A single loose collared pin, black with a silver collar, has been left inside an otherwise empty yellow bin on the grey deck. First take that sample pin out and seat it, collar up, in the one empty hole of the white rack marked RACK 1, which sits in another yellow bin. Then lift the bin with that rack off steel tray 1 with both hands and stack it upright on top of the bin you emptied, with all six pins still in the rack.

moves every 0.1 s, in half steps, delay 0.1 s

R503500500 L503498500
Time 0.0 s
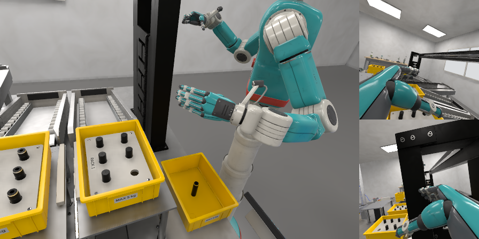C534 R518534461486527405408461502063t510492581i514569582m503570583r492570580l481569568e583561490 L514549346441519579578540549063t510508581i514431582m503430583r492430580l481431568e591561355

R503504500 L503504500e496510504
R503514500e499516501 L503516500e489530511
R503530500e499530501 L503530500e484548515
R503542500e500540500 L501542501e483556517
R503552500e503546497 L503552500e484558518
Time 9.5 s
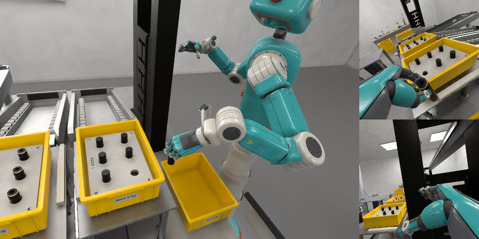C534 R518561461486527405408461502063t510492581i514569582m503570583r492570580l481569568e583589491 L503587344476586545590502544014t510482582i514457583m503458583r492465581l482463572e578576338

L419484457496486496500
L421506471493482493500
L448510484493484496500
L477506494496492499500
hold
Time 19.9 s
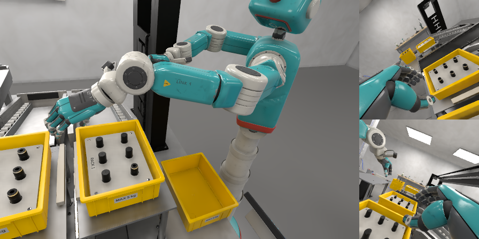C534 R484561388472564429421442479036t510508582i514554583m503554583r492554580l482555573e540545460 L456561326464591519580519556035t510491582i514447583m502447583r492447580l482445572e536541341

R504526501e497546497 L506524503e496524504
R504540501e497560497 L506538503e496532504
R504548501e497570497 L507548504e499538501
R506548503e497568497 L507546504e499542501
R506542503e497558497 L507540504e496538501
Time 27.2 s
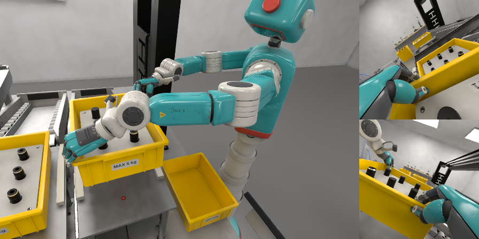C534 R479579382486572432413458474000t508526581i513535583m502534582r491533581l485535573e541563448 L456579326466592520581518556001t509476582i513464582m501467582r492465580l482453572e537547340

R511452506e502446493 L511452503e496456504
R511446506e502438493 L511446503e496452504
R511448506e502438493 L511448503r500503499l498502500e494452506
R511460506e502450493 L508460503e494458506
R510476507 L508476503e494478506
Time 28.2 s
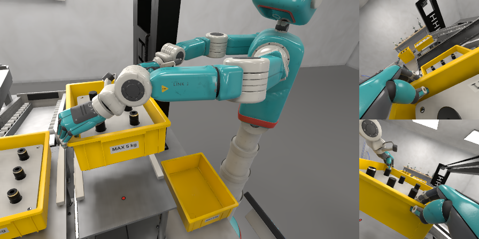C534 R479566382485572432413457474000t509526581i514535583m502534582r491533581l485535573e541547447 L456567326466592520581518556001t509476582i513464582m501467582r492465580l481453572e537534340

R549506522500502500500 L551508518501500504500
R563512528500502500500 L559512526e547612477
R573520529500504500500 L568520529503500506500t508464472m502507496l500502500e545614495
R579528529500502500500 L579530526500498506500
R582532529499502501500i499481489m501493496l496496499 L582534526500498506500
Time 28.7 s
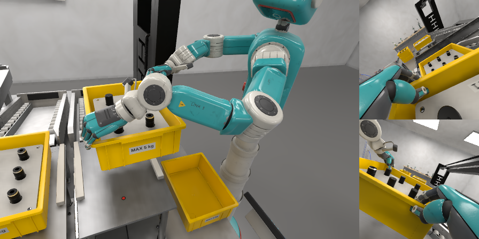C534 R492571388484573433414457474000t509526581i514535583m502534582r491533581l485535573e543557464 L468572331464591522581519555001t509476582i513464582m501467582r492465580l481453572e550560336

R582532529 L580534525
R579532529500502500500 L580534525501498504500
R577534531 L577536525
R577536531500500500500 L577536525501498504500
R577536531500502500500 L577536525501498504500
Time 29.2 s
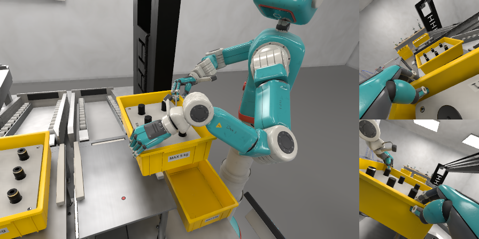C534 R513581395483573434414455474000t509526581i513535583m502534582r491533581l485535573e553572475 L489582338463590522581520555001t509476582i513464582m501467582r492465580l481454572e569576341

R579534529500502500500 L577536525501498504500
R576536529500502500500 L575538525501498504500
R570542529500502500500 L570544523
R561550525500502500500 L561550522
R545560520t510532476 L545560518
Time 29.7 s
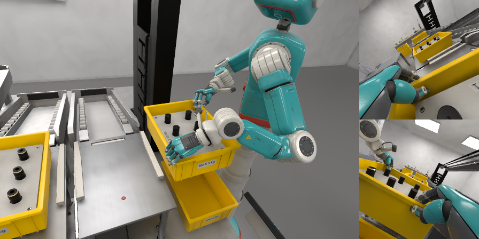C534 R532593402481573435415454473000t509526581i513535583m502534582r491533581l485535573e570583481 L508594345461589523581521556001t509476582i513464582m501467582r492465580l481454572e589582353

R532566516 L534568512
R528570514 L528572509501498504500
R527570513 L527570510
R528568512 L528568506
R528564506500502500500e548520484 L527564502
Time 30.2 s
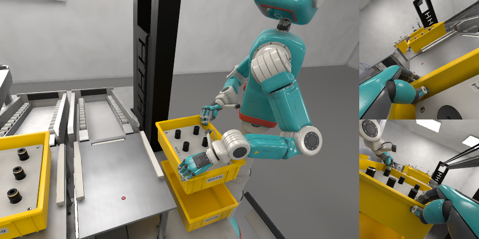C534 R540612405481573435415454473000t509526581i513535582m502534582r491532581l485535573e585590481 L516613349461589524580521556001t509476582i513464582m501467582r492465580l481454572e597583363

R524558499e543518475 L524558496
R521552493e541518468 L520550489i499517491l498502500
R520546492 L519544487
R518538493 L517538489
R513524496 L513522493
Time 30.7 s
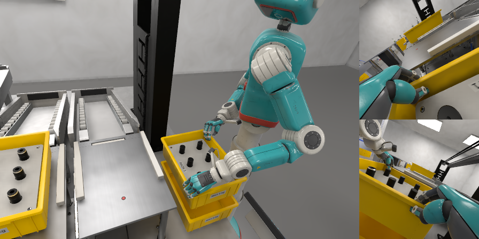C534 R545627403481574435416454473000t509526581i513535582m502534582r491532581l485535573e596595472 L521628347461589524580521556001t509476582i514464582m501467582r492465580l481454572e598582361

R508512500 L507508496
hold
hold
L500496500
Rt510532477i499482490l497495498
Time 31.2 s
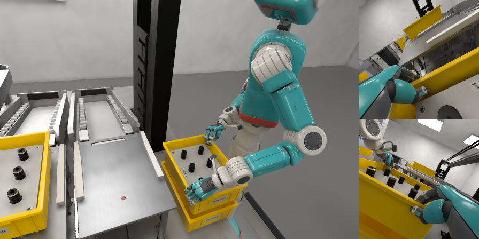C534 R547629402481574435416454472000t509526581i513535582m502534582r491532581l485535573e598595470 L523631346461589524580521556001t509476582i514464582m501467582r492465580l481454572e597582361

R501500504 L500500500
R500508503 L499510499
R499516501 L499518499503498503500
R500516503 L500516497r500502499l500503500
R503514503 L501512499500498503500
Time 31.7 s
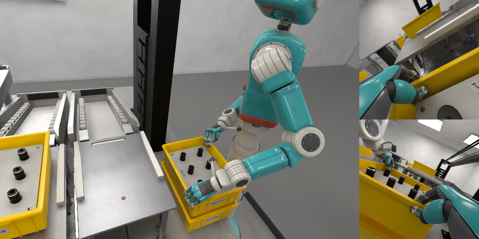C534 R546633402481574435416454472000t509526581i514535583m502534582r491532581l485535572e600596467 L522635346461589525580520556001t509476582i514464582m501467582r492465580l481454572e595582359

R503514503 L501512499
R501512504 L500510500
R501504504499502499500
hold
hold
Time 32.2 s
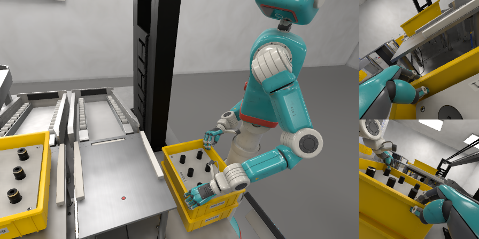C534 R546635402481574436416454472000t509526581i514535583m502534582r491532581l486535572e602596464 L522637346461589524580520556001t509476582i514465582m501467582r491465580l481454572e594583359

Rt510530480i499484491m501494496r501495497l498496499 Lt507465475i498515493r500501500l500502500
Rt505515494i500492497m501497499r501498499l499498500 Lt503482492i499507497m501503498l500501500
Rt500499500i500501500m500501500r500501500l500501500 Lt500501500i500499500m500499500r500499500l500499500
R500498503499502499500t500498500i500503500m500503500r500502500l501501499 Lt500502500i500498500m500497500r500498500l500497500
Rt500497500i499505500m499505500r500503499l501502499 Lt500503500i500495500m499495500r500496500l500496500
R501498501t501489500i499513500m500511500r499516500l497517499 Lt500510499i500487500m499487500r499489500l499488500
Rt501483499i500516500m500514500r500517500l498518500 Lt501516499i500484500m500483501r500484500l500487499
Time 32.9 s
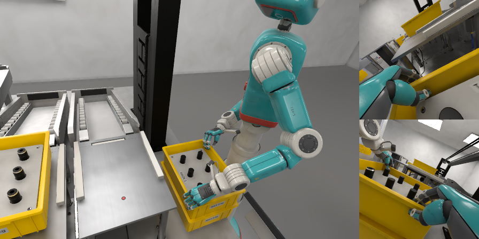C534 R546635403481574435415454473011t509519582i514541583m502539583r491538581l484539572e602596464 L522637346460588524580521557012t509482582i514459582m501461582r491460580l481448572e594583359

Rt501486500m500513500l499514500 Lt501513499i500488500m500488501r499487500l500493500
Rt501494500m500509500r501508499l500507499 Lt500505500m502491501r501492500l501502500
hold
Rt500502500m501502500
R499488504 L501488501l500501500
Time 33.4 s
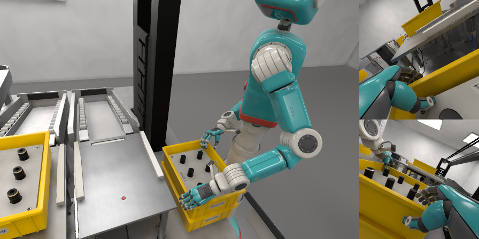C534 R546635403481574435415455473036t510507582i514553583m502553583r492553580l482555572e602596464 L522637346460588524580521557036t510492582i514447582m502447583r492447580l482445572e594583359

R497472508t500501500 L501470501
R496466513 L501460501t500499500
R496464516 L503458500
R490464521 L503454494
R481464527 L503446489
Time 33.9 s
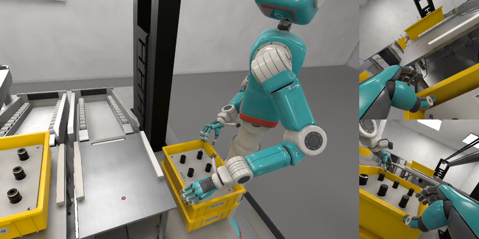C534 R544627406481574435415455473035t510508582i514553583m503553583r492554580l482555572e595594475 L522627345460588524580521557035t510492582i514447582m503446583r492447580l482445572e598581360

R473464535 L504440482
R468466539 L505438476
R467466541 L505436476
R467466541 L505436476
R476476529 L503456483
